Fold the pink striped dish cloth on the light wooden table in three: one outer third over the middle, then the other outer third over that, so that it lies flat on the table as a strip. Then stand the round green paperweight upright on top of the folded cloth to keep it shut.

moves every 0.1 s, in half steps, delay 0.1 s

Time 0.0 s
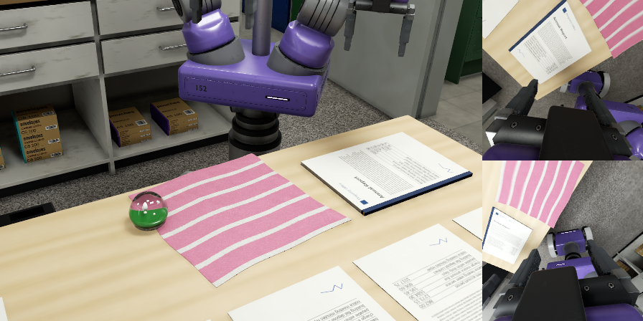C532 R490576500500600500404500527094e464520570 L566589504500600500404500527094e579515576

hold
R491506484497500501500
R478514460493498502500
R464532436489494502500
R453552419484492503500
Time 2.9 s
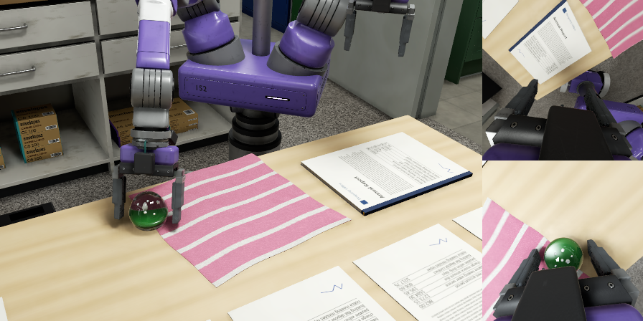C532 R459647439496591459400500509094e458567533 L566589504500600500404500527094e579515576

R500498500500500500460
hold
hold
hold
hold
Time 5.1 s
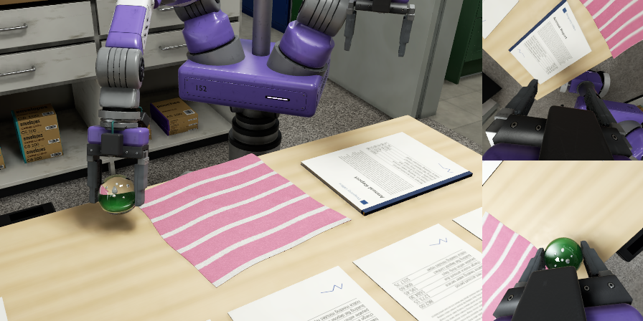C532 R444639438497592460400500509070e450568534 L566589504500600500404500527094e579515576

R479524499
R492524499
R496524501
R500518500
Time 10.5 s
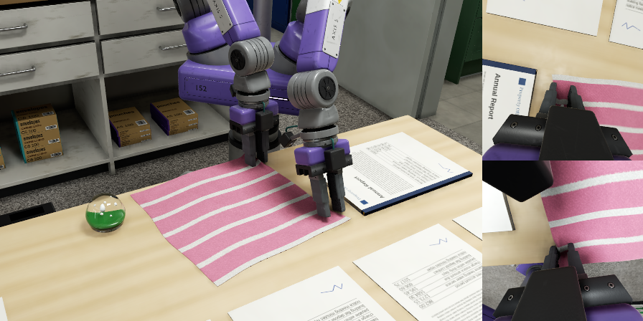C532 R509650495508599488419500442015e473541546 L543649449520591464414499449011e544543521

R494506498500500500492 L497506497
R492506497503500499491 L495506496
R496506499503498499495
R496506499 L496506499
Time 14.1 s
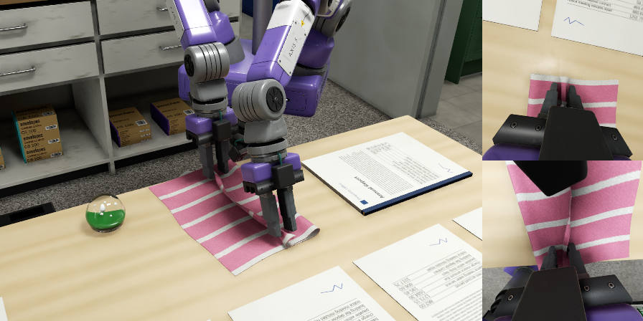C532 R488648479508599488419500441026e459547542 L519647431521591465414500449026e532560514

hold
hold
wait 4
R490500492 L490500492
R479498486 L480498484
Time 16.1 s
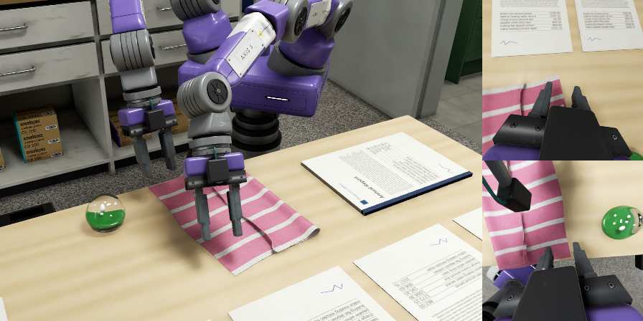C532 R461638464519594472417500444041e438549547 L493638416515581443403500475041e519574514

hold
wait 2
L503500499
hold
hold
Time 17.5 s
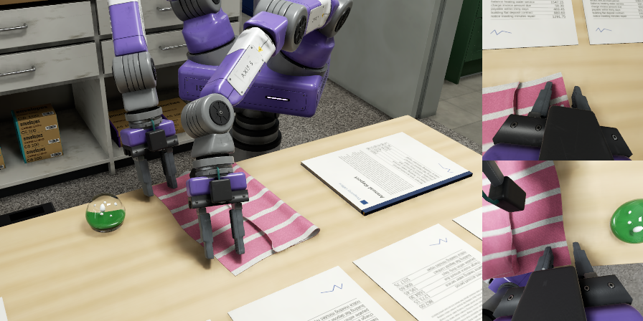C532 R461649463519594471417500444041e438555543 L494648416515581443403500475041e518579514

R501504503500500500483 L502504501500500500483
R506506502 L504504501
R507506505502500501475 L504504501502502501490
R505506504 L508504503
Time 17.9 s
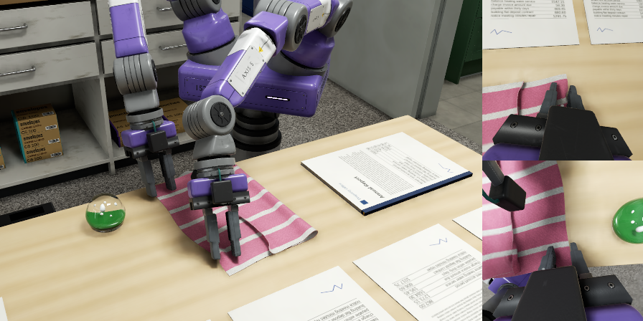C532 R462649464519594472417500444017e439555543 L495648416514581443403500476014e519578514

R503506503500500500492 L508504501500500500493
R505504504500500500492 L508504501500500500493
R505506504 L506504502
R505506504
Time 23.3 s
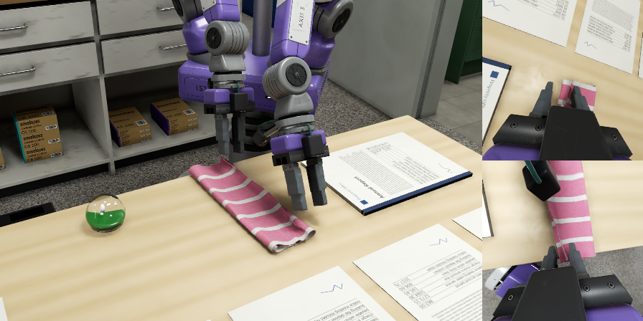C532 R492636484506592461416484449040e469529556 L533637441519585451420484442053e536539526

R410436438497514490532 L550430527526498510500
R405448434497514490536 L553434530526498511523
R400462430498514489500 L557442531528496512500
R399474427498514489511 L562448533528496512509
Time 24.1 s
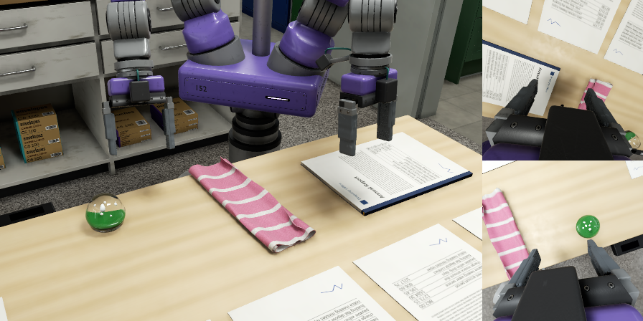C532 R450624454511589457405496468094e440544549 L560614456505599488424496435094e567531533

R423534447496512492500 L561492532520498509500
R451534465498510495500 L542502524515498505500
R476522483 L523504513509498503500
R492508493
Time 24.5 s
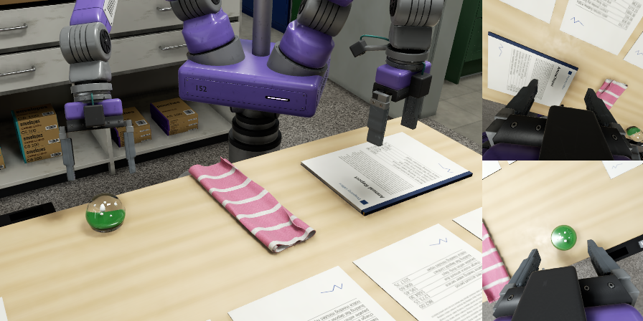C532 R438631446512589455403500475094e436556544 L569613461499600499425499434094e571533533

hold
L500502500501500498500
hold
R501504498
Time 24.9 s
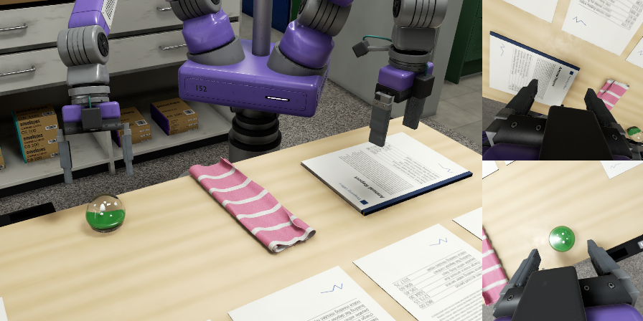C532 R438631446512589455403500475094e436556544 L569613461500600500425500434094e571533533

R507524488
R511550474
R512564466
R510562467
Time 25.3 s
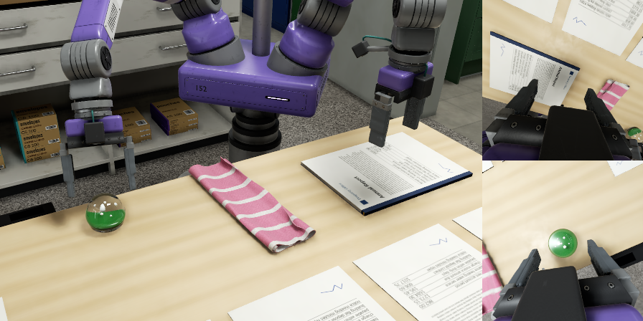C532 R439640441512589455403500475094e438565539 L569613461500600500425500434094e571533533

R507548475
R506532483
R503516491
hold
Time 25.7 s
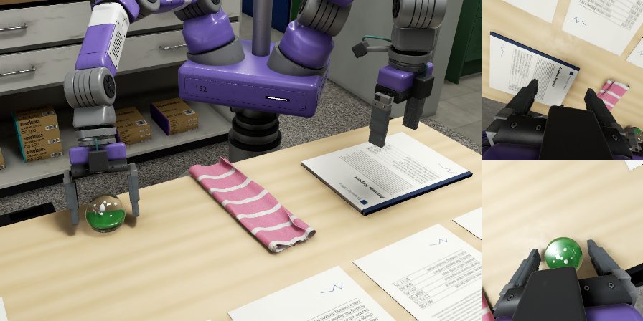C532 R441647437512589455403500475094e441574535 L569613461500600500425500434094e571533533

hold
R498500499500500500460
hold
hold
hold
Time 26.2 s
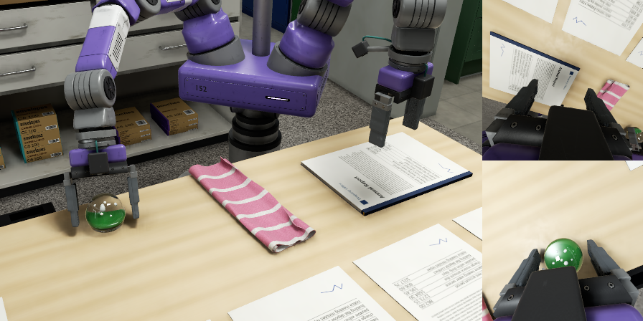C532 R441647437512589455403500475080e441574535 L569613461500600500425500434094e571533533

hold
hold
R500498500
R500484500
R500468500
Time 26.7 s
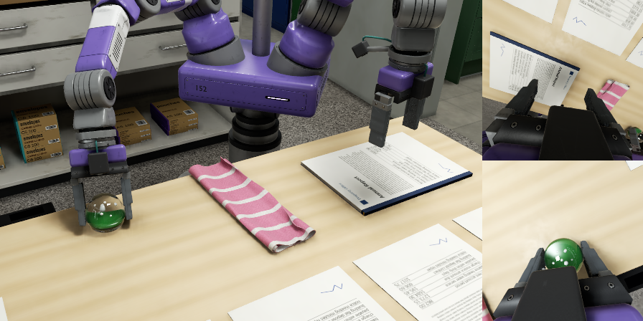C532 R441647437512589455403500475070e441574535 L569613461500600500425500434094e571533533

R500444500
R499434502
R500454500
R502482501
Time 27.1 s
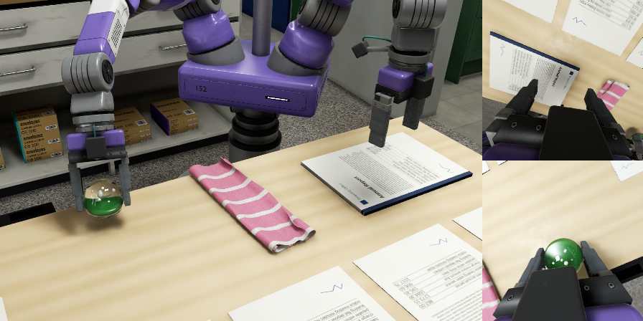C532 R440636437512589455403500475070e441568537 L569613461500600500425500434094e571533533

hold
hold
R523492508
R550488516
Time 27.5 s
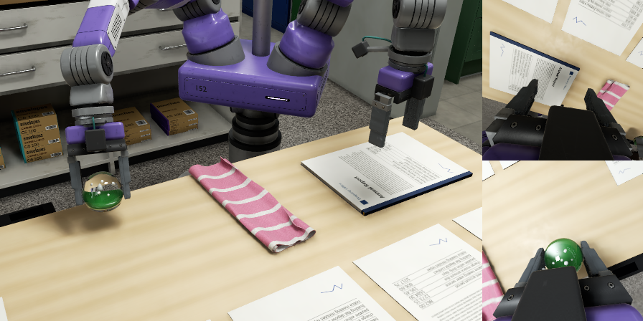C532 R441636437512589455403500475070e441567537 L569613461500600500425500434094e571533533

R578484524
R594488529
R601492532
R603496533
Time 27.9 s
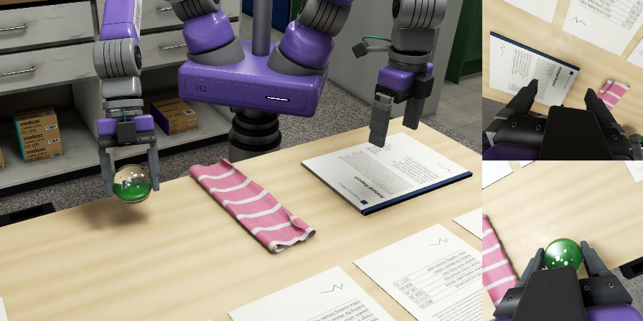C532 R458634443512588455403500475070e448555540 L569613461500600500425500434094e571533533

R603498533
R603502533
R604508531
R602514530
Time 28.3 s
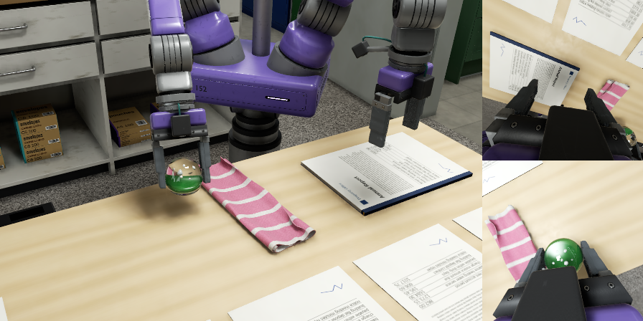C532 R481634450512588455403500475070e461548541 L569613461500600500425500434094e571533533

R592520529
R578524526
R559526519
R542528513
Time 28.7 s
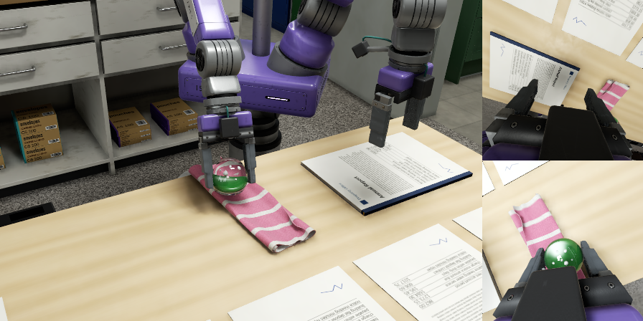C532 R499639455512588455403500475070e474547541 L569613461500600500425500434094e571533533

R521526507
R507524505
R500516500
R500512500500500500518
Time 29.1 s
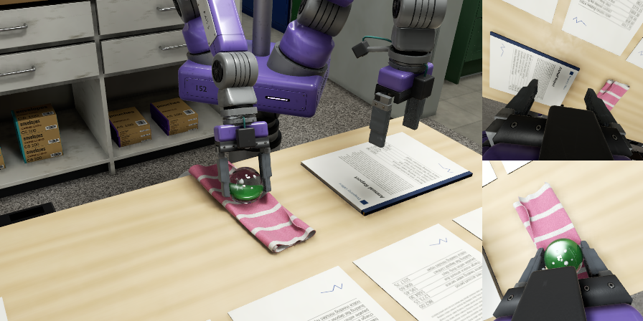C532 R503645457512589455403500475070e476549540 L569613461500600500425500434094e571533533

R500506500
hold
hold
R499502502500500500500
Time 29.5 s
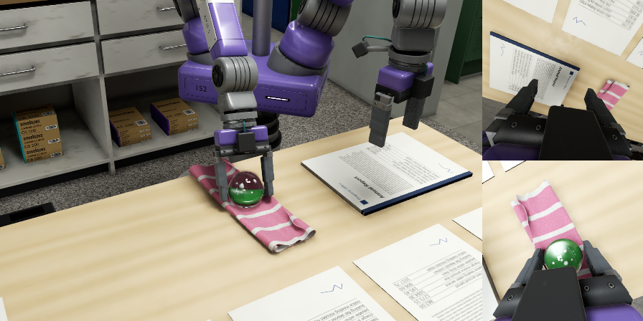C532 R504646456512588455403500475088e477550540 L569613461500600500425500434094e571533533

hold
hold
R500500500
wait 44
R497484508
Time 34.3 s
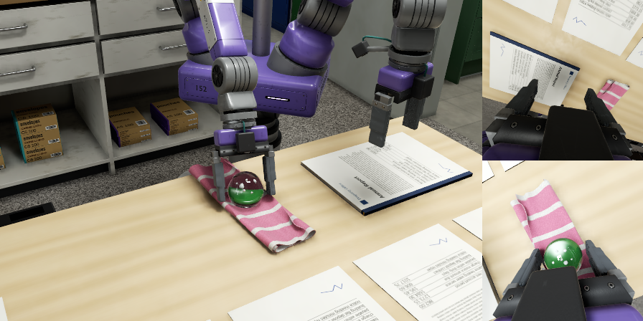C532 R503647457512588455403500475088e477550540 L569613461500600500425500434094e571533533

R496466518
R493440525
R494420530
R492404527
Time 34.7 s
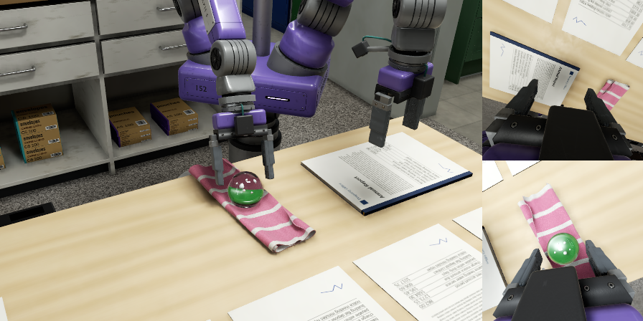C532 R502635461512588454403500475088e474540546 L569613461500600500425500434094e571533533

R496398524
R496406516
R497424508
R499456502
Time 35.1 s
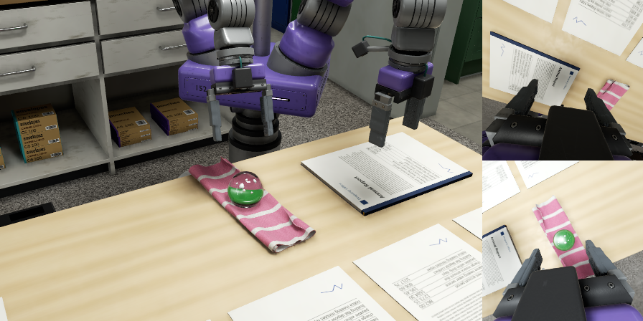C532 R501615465512588455403500475088e470531555 L569613461500600500425500434094e571533533

hold
hold
R501500498
hold
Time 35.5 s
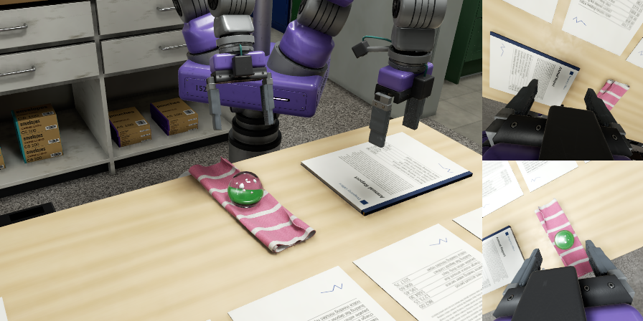C532 R501613465512588455403500475088e470530556 L569613461500600500425500434094e571533533

R500500500
hold
hold
hold
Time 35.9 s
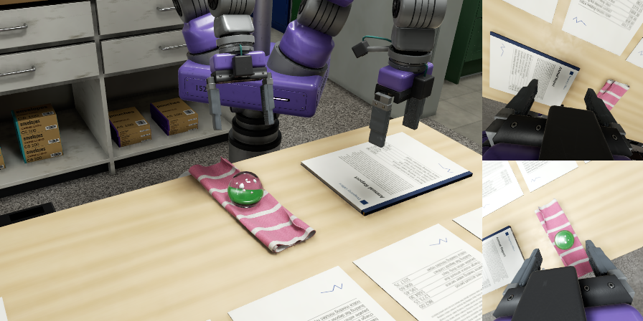C532 R501613465512588455403500475088e470530556 L569613461500600500425500434094e571533533

hold
hold
hold
hold
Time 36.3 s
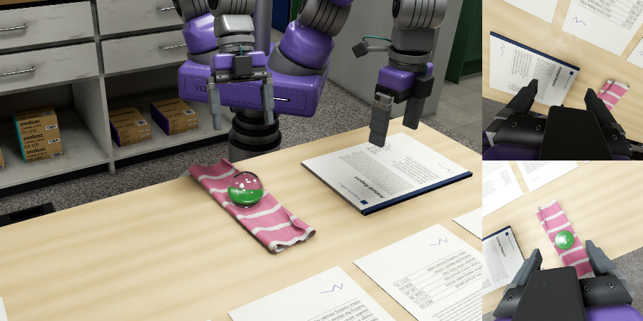C532 R501613465512588455403500475088e470530556 L569613461500600500425500434094e571533533

done
